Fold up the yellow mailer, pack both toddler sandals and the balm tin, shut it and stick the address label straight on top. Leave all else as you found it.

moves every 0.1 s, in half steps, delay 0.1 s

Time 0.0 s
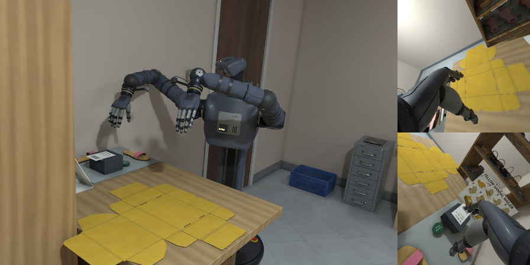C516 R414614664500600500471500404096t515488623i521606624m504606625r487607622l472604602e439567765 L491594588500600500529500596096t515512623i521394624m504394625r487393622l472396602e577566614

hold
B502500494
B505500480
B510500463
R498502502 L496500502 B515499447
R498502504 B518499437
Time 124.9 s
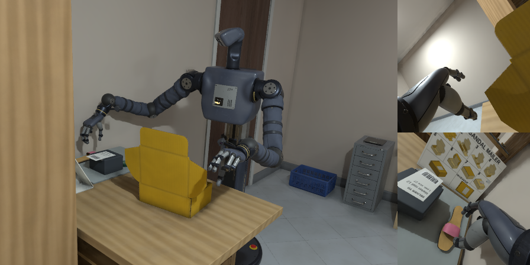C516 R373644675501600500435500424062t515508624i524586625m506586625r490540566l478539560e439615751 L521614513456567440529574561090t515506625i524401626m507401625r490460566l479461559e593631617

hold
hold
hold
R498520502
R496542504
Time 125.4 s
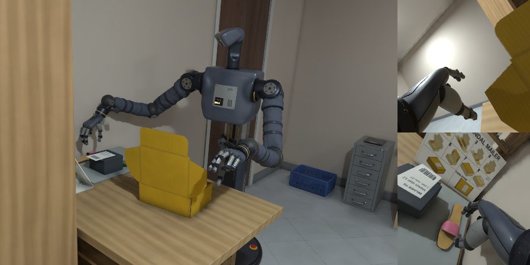C516 R372645676500600500434500425062t515508624i524586625m506586625r490540566l478539560e439616751 L521614513456567440529574561090t515506625i524401626m507401625r490460566l479461559e593631617

R498556504
R498558504
R500546502
R498530500
R500516500
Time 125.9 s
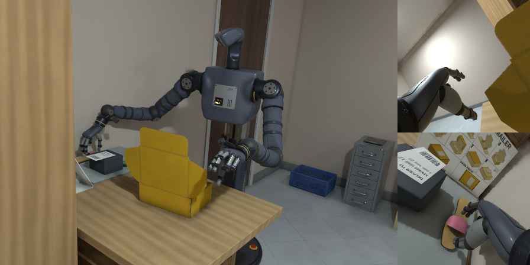C516 R371659677500600500434500425062t515508624i524586625m506586625r490540566l478539560e443619751 L521614513456567440529574561090t515506625i524401626m507401625r490460566l479461559e593631617

R500504500
R500498500500498500500
R500498500
hold
Rt500505500i500495500m500496500
Rt500506500m500495500
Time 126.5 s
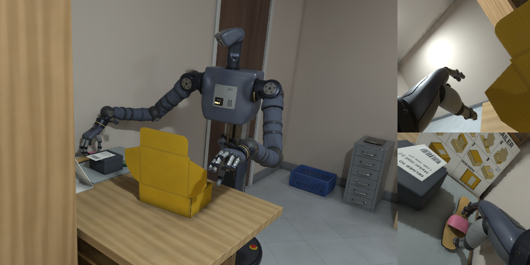C516 R371660677500600500435500424062t515508624i524586625m506586625r490540566l478539560e443620750 L521614513456567440529574561090t515506625i524401626m507401625r490460566l479461559e593631617

Rt500506500i500495500m500495500
Rt500505500i500495500m500495500
Rt500504500i500495500m500495500
Rt499503500i500495500m500495500
Rt499503500i500495500m500495500
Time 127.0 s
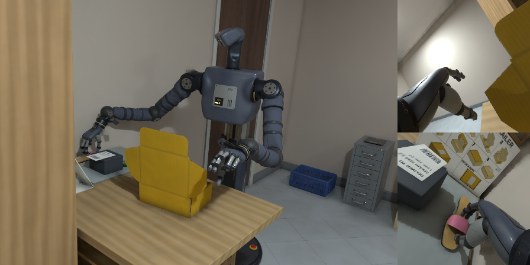C516 R371660677500600500435500424047t516516624i524578625m506578625r490540566l478539560e443620750 L521614513456567440529574561090t515506625i524401626m507401625r490460566l479461559e593631617

Rt500503500i500495500m500495500
Rt500503500i500495500m500495500
Rt500503500i500495500m500495500
Rt500503500i500495500m500495500
Rt500503500i500495500m500495500
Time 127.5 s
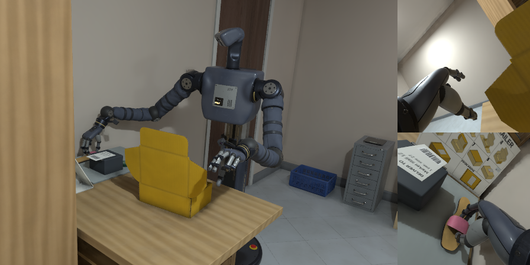C516 R371660676500600500435500424035t515520624i524570625m506571625r490540566l478539560e443620750 L521614513456567440529574561090t515506625i524401626m507401625r490460566l479461559e593631617

Rt500500501i500499500m500499500
Rt501508499i500497499m500497499r500500499l500500499
Rt501516496i499494498m500494497r500500497l501500497
Rt502521495i499492498m500492497
Ri499492498m500492497r500500497l501501497
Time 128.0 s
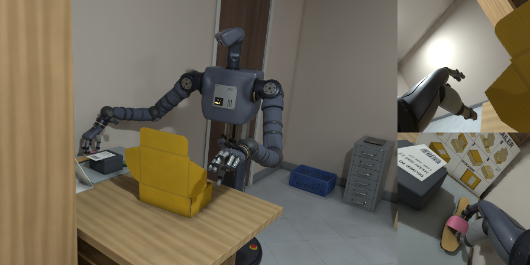C516 R371660677500600500435500424031t515522624i524568625m506568625r490540564l479539559e443620750 L521614513456567440529574561090t515506625i524401626m507401625r490460566l479461559e593631617

Ri499490498m499490497r500500497l501501497
Ri499489497m499491497
R502494500t501511497i498487497m500494499r500500497l500500498
R502486498r500500497l500500498
R502464498t501512497m500497500l500500498
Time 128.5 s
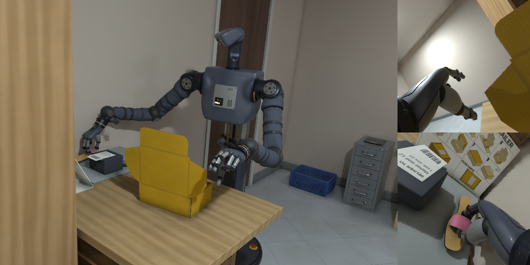C516 R371659677500600500435500424016t515531623i523564625m506560623r491540560l479540554e443620750 L521614513456567440529574561090t515506625i524401626m507401625r490460566l479461559e593631617

R500440496r499501498l500501498
R502416496
R506402496
R519408487500494500500t501513496r500501499l500501499
R533422473500484500500
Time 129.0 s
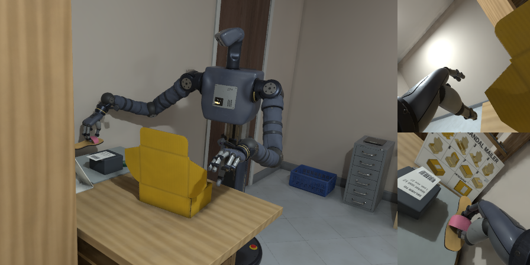C516 R373639675500600500435500424016t515530623i523564625m506560623r490541557l479541552e438614752 L521614513456567440529574561090t515506625i524401626m507401625r490460566l479461559e593631617

R552450456500474500500
R567478441500468498500r500501499
R573494433500466498500
R573498431500466500500
R575500433498464500500
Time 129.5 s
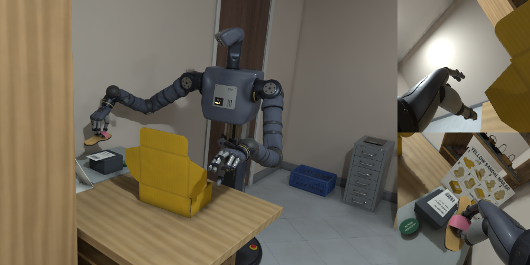C516 R389630661500600501458501409016t514531623i523564625m506560623r490542556l478542551e433610749 L521614513456567440529574561090t515506625i524401626m507401625r490460566l479461559e593631617

R575500437498464500500
R577500437498466500500
R577498433498466498500
R575498433500464498500
R575498433500464500500e493516440
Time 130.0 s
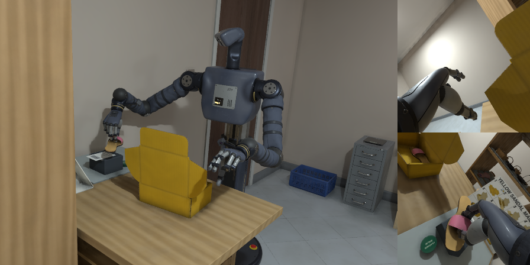C516 R411630643500600501491501400016t514531623i523564625m506560623r490542556l478542551e430611740 L521614513456567440529574561090t515506625i524401626m507401625r490460566l479461559e593631617

R575498435498466500500e499520436
R577498437498466498500e501518434
R575498437498464498500e503514428
R573498435498464500500e507512424
R575500437500466500500e511512422
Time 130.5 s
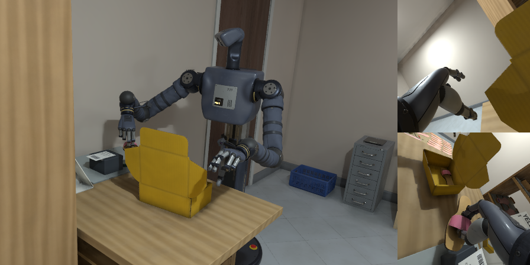C516 R430630627500600500522500402016t514531623i523564625m506560623r490542556l478542551e429615721 L521614513456567440529574561090t515506625i524401626m507401625r490460566l479461559e593631617

R581502439500466500500
R579502439498466500500
R575500435498466498500
R573500435500464498500
R573502435500464500500
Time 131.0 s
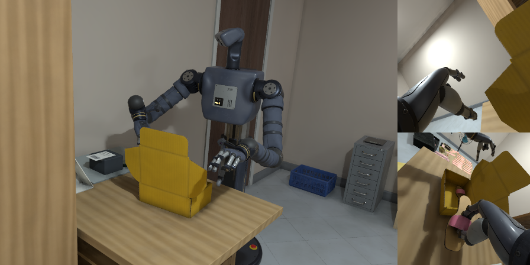C516 R454630608500600501556500417016t514531623i523564625m506560623r490542556l478542551e434617699 L521614513456567440529574561090t515506625i524401626m507401625r490460566l479461559e593631617

R575504435498466500500m500499500
R579504437498466500500
R581504437498466500500
R579504439500466500500
R562512449500472500500
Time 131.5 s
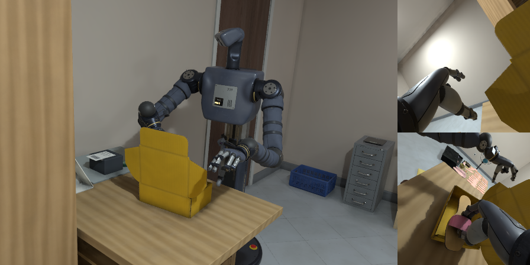C516 R475632590500600501580501440016t514531623i523564625m506560624r490542556l478542551e444614676 L521614513456567440529574561090t515506625i524401626m507401625r490460566l479461559e593631617

R544520462498480500500
R521516481498490498500
hold
R498500502498500500500
hold
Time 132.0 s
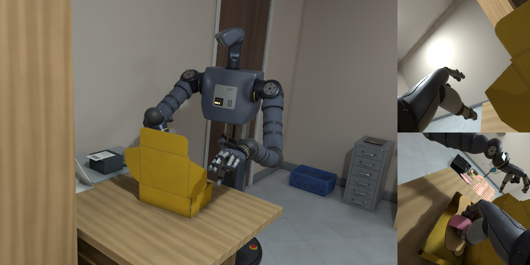C516 R483635583500600501587500451016t514531623i523564625m506560624r490542556l478542551e451611666 L521614513456567440529574561090t515506625i524401626m507401625r490460566l479461559e593631617

R500502500
R498524498500504500500
R496550496500508500500
R496566496500510500500
R496574494500510500500
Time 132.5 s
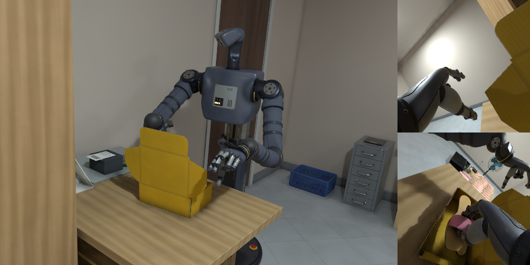C516 R483643583500600500585500448016t514531623i523564625m506560624r490542556l478542551e452613668 L521614513456567440529574561090t515506625i524401626m507401625r490460566l479461559e593631617

R496572492500510500500
R496566492500510500500t503513496i499489496
R498552494498506500500
R500534496
R500516498
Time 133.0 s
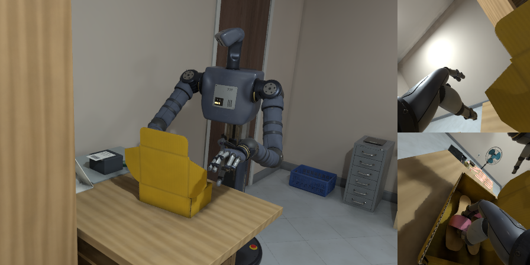C516 R482660581500600500581500442016t514531623i523563624m506560623r490542556l478542551e455619670 L521614513456567440529574561090t515506625i524401626m507401625r490460566l479461559e593631617

hold
hold
hold
R500500502t502510498i499492498
Rt501503499i500497499m500499500
Rt500499500i500501500m500501500
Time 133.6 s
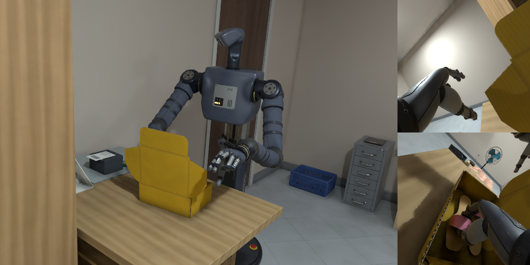C516 R482662581500600500581500442016t514530623i523563624m506560623r490542556l478542551e456619671 L521614513456567440529574561090t515506625i524401626m507401625r490460566l479461559e593631617

Rt500498500i500502500m500502500
Rt500497500i500503500m500504500
Rt500497500i500504500m500505501
Rt501487501i500514501m500519502r500500503l500499501
Rt501479502i500521501m500525502r500499504l501498505
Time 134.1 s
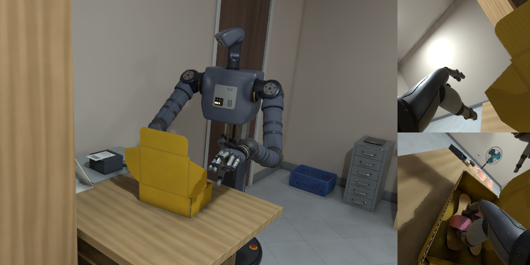C516 R482662581500600500581500442025t514526623i523568625m506565624r490542556l478542551e456619671 L521614513456567440529574561090t515506625i524401626m507401625r490460566l479461559e593631617

Rt501478501i500522500m500534499r500498507l500499504
Ri500513500m500529497r500500504l500499503
Rt500493500i500506500m500522497r500500504l500500502
Rt500497500m500502500r500500502
Rm500490502r500500502l500500502
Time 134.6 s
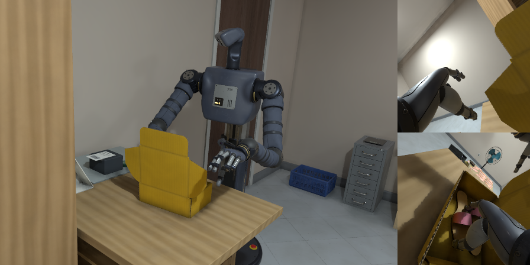C516 R482662581500600500581500442082t515502624i524592626m506606622r490541563l478540556e456619671 L521614513456567440529574561090t515506625i524401626m507401625r490460566l479461559e593631617

Rm500487503r500500502
Rl500500502
R500494500m500496501r500499501
R502484500m500497500r500499501
R500462500
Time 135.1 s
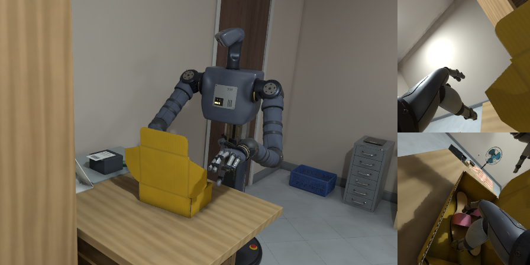C516 R482661581500600500581500442077t515501624i524592626m506593626r490541566l478540559e456619671 L521614513456567440529574561090t515506625i524401626m507401625r490460566l479461559e593631617

R498438504m500499500
R492416510l501499501
R479410519500500502500m500501500
R460430542498500502500
R445456568494498504500
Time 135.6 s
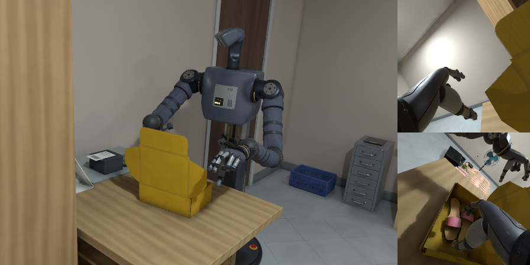C516 R480643583499600499581500442076t515501624i524592626m506592626r490540566l479539560e451615670 L521614513456567440529574561090t515506625i524401626m507401625r490460566l479461559e593631617

R436480581494496504500
R436494585494496504500
R434500587494498504500
R430502591496498504500
R426504591496496506500
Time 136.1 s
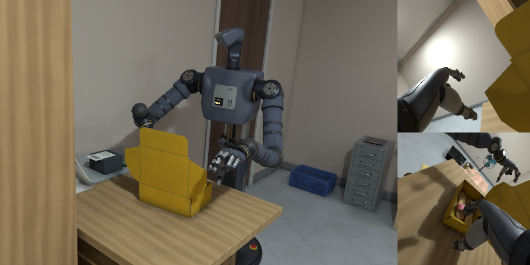C516 R462637604496600492582499443076t515501624i524592626m506593625r490540566l479539560e437617691 L521614513456567440529574561090t515506625i524401626m507401625r490460566l479461559e593631617

R426506589494496506500
R430506587494496504500
R434504587494496504500e484484599
R436506587494498506500e490480600
R438508587494498506500
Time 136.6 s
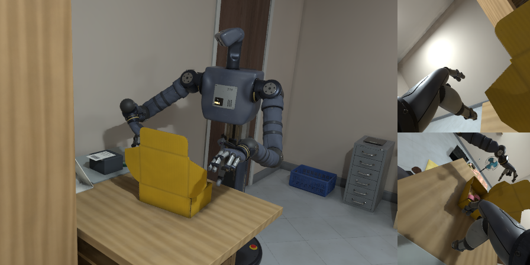C516 R442638628491599485584499446076t515501624i524592626m506593625r490540566l479539560e429614720 L521614513456567440529574561090t515506625i524401626m507401625r490460566l479461559e593631617

R438504585494496504500
R436504583494496504500
R438514583496498504500
R443528578496498504500
R458544552496498504500
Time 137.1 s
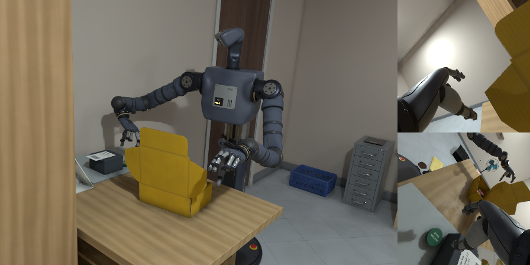C516 R423641654487597478586499449076t515501624i524592626m506593625r490540566l479539560e428605746 L521614513456567440529574561090t515506625i524401626m507401625r490460566l479461559e593631617

R477552525
R490534508
R498510502
hold
hold
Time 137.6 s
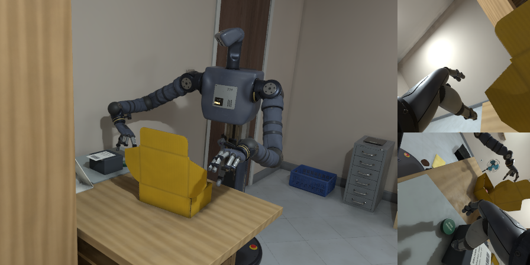C516 R418649659486596476586500449076t515501624i524592626m506593625r490540566l479539560e432605752 L521614513456567440529574561090t515506625i524401626m507401625r490460566l479461559e593631617

R500522500
R498546500
R496556498
R496556498
R500546498
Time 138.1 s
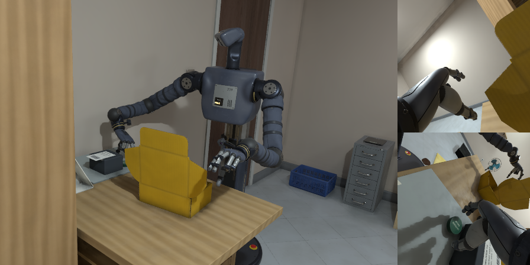C516 R417659659487596477586500449076t515501624i524592626m506593625r490540566l479539560e433609751 L521614513456567440529574561090t515506625i524401626m507401625r490460566l479461559e593631617

R502532498
R502516500
hold
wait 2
Rt500505500i501496500m500495500
hold
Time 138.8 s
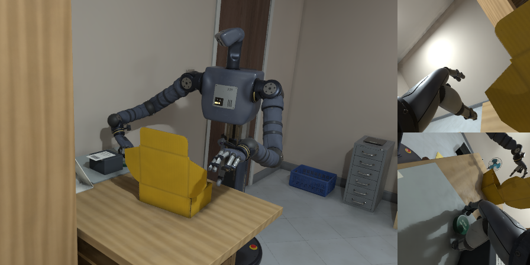C516 R417664659487596476586499449076t515501624i523592626m506593625r490540566l479539560e435612750 L521614513456567440529574561090t515506625i524401626m507401625r490460566l479461559e593631617

Rt500505500m500495500
Rt500505500i500495500m500495500
Rt500505500i500495500m500495500
Rt500505500i500495500m500495500
Rt500504500i500494500m500495500
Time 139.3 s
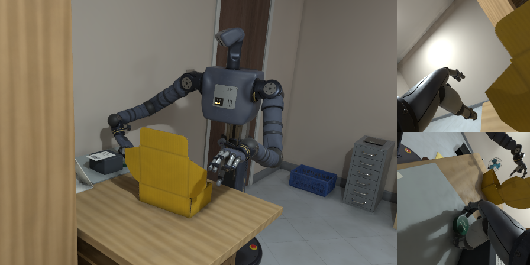C516 R417664659487596476586499449065t515508624i524590625m506586625r490540566l479539560e435612750 L521614513456567440529574561090t515506625i524401626m507401625r490460566l479461559e593631617

Rt500504500i500494500m500495500
Rt500504500i500494500m500495500
Rt500504500i500494500m500495500
Rt500504500i500494500m500495500
Rt500499500m500499500
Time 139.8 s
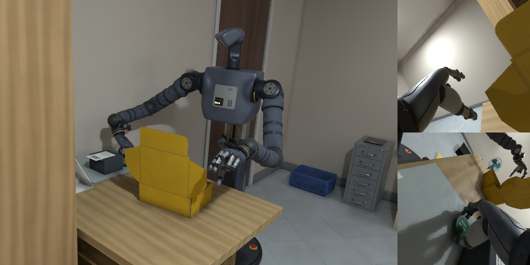C516 R418664659487596476586499449052t515514624i523584625m506578626r490540566l479539560e435612750 L521614513456567440529574561090t515506625i524401626m507401625r490460566l479461559e593631617

Ri501495500
Ri501495500
hold
Ri500495500
Ri500495500
hold
R500500500i500495500
R500494498
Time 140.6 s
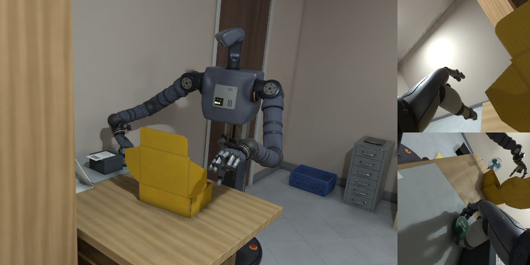C516 R418664659487596476586499449049t515513624i524577625m506577626r490540566l479539560e435612750 L521614513456567440529574561090t515506625i524401626m507401625r490460566l479461559e593631617

R498476498i500499500
R498450500t500511499i500497500m500495499r500500499l500500499
R500426500t501521497i499492499m500490497r500500497l500500497
R500410498t502528494i499487497m500486496l501500497
R500504500t500499501i500498500m500499501r500500501l500500501
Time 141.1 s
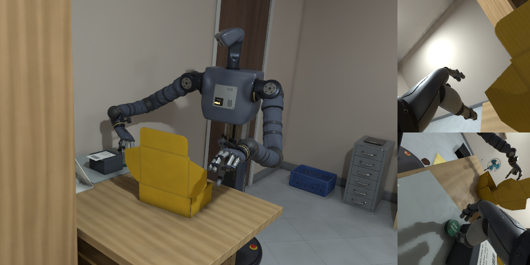C516 R417651658486596476586500449028t516527623i523570625m506570624r490540564l479539558e433608751 L521614513456567440529574561090t515506625i524401626m507401625r490460566l479461559e593631617

Rt499496502i501499501m500499502
Rt499493503i501500502m500500502
Rt499501501m500496501
Rt500503500i500495500m500496500
Rt500504500i500495500m500495500
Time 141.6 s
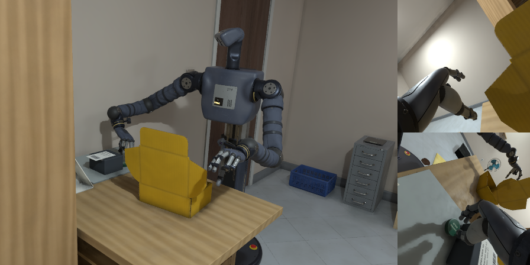C516 R417655659486596477586500449022t515528624i524565626m506565625r490540566l479539559e433608751 L521614513456567440529574561090t515506625i524401626m507401625r490460566l479461559e593631617

Rt500504500i500495500m500495500
Rt500504500i500495500m500495500
Rt500504500i500494500m500495500
Rt500504500i500494500m500495500
Rt500504500i500494500m500495500
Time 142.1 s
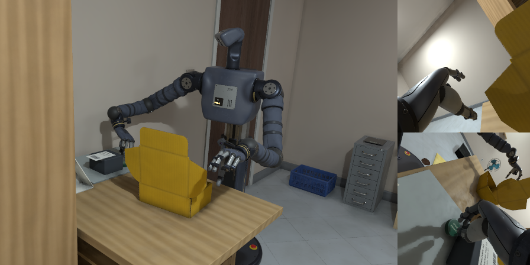C516 R417655659486596477586500449008t515534624i524557626m506558625r490540566l479539559e433608751 L521614513456567440529574561090t515506625i524401626m507401625r490460566l479461559e593631617

Rt500504500i500494500m500495500
Rt500504500m500495500
Ri500499500
Rt499493502i500512502m500494495
Rt499475503i499528503m499487479
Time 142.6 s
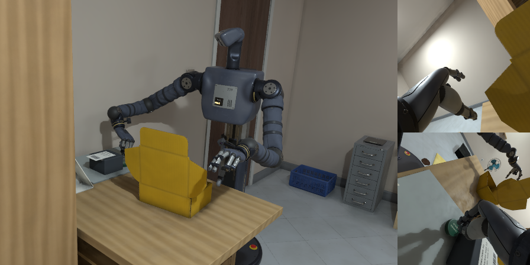C516 R417655659486596477586500449000t515539624i524551626m506551625r490540566l479539559e433608751 L521614513456567440529574561090t515506625i524401626m507401625r490460566l479461559e593631617

Rt499458501i495544501m499489461
Rt501463499i494541498m500498458
Rt501473496i493530495m501504474
Rt500485496i495516495
Rm501502497
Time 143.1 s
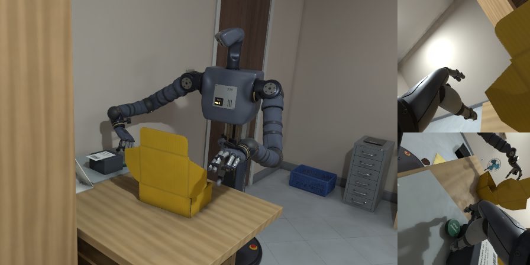C516 R417655659486596477586500449063t515493625i517600626m506542578r490540566l479539559e433608751 L521614513456567440529574561090t515506625i524401626m507401625r490460566l479461559e593631617

Rm501502497
Rt500499500
hold
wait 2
R500518498496500504500t500502501i500498501
R498536498490500508500t500510501i500490500
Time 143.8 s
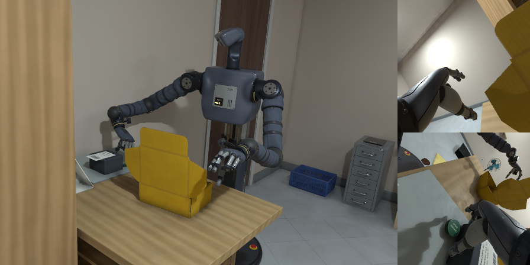C516 R417655659486596477586500449070t515488623i515601625m507544574r490540566l479539559e433608751 L521614513456567440529574561090t515506625i524401626m507401625r490460566l479461559e593631617

R498536498492500506500t500511501i500489500
R498528498496500504500t500513501i500497499
R500522498t500508501i500501500
R500520502t500502501i500494501m500500499r500500499l500500499
R500512502t500493498i500497500m499500500r499500500l501500500
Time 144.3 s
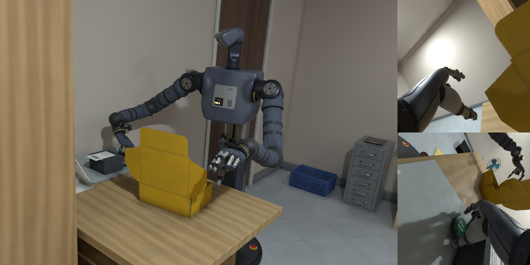C516 R417662658483594471586500449052t515501626i515592625m507544574r490540566l479539559e436612751 L521614513456567440529574561090t515506625i524401626m507401625r490460566l479461559e593631617

Rt500498499
Rt500503498l500500501
Rt500504500i500493500m500500499r500500499l500501500
Rt500500499i500497500m501500500r501500500
Rt500504500i500495500
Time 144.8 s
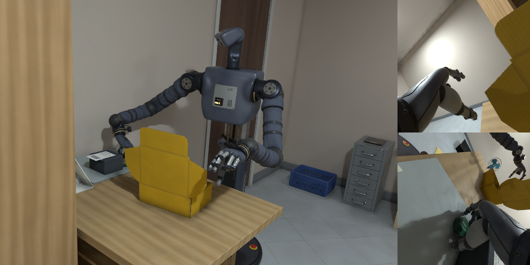C516 R417665658482594471586501449049t515502625i515589625m506544574r490540566l478539560e437613751 L521614513456567440529574561090t515506625i524401626m507401625r490460566l479461559e593631617

Ri500495500m500500501
Rt500505500i500495500l500499500
Rt500505500i500495500
Rt500504500i500495500
Rt500504500i500495500
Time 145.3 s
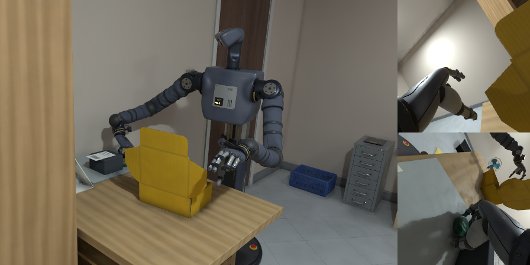C516 R417664658482594471586501449040t515507624i515580625m506544574r491540566l479539559e437613751 L521614513456567440529574561090t515506625i524401626m507401625r490460566l479461559e593631617

Rt500504500i500495500
Rt500504500i500495500
Rt500504500i500495500
Rt500503500i500497500
Rt501510499i501490498m500500498r499501498l500501499
Rt502518498i502482496m500500497r500500497l501500497
Rt501521497i502480495m500500497l501501497
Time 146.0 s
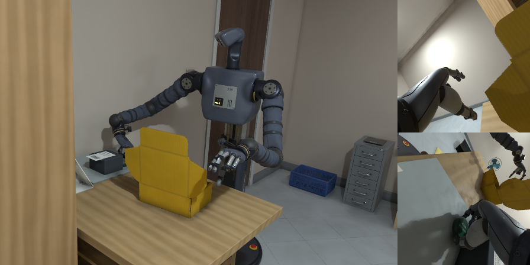C516 R417664658482594471586501449031t515512624i515574625m506544573r490540565l478539559e437613751 L521614513456567440529574561090t515506625i524401626m507401625r490460566l479461559e593631617

Rt501522497i502479495m500500497r500500497
Rm500500497r500500497l501500498
Rm500500497l500500498
Rm500500497r500500497l500500498
R500498500
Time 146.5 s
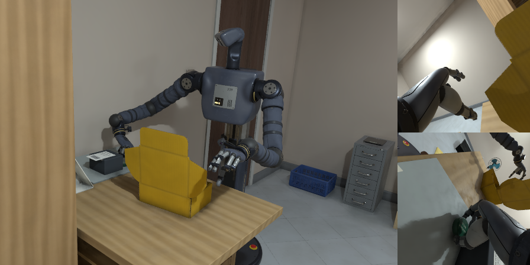C516 R417664658482594471586501449030t515513624i515573625m506544569r491540561l479540555e437613751 L521614513456567440529574561090t515506625i524401626m507401625r490460566l479461559e593631617

R500496500m500500497r500501497l500501498
R498494498
R498488498m500500497l500501498
R500466498m500501497r499501498
R502440500
